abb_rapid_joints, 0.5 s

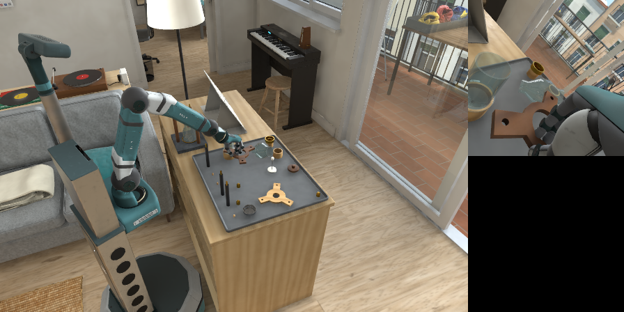R joints 12 13 121 6 0, 572 -89 122, 6 -1 -100, 98 -20 6, 11, tips 15 31 124, 21 55 126, 4 57 125. Torso joints 537. Base. Camera -251 -1056 1094, 51 60 -62, 74 -67 -4
MoveAbsJ [11.6,13.1,120.8,5.9,0.3], vmax, fine, tool0;
g_MoveTo 10.5;
Set_thumb [14.9,30.7,124.4];
Set_index [20.6,55.3,125.7];
Set_middle [4.1,57.1,125.2];
Set_torso [536.6];
Set_base [0.0,0.0,0.0];

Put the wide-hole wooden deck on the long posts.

MoveAbsJ [11.4,6.1,115.4,18.3,0.3], vmax, fine, tool0;
g_MoveTo 0.0;
Set_thumb [16.7,48.6,118.7];
Set_index [20.1,44.8,121.2];
Set_middle [4.6,51.7,122.7];
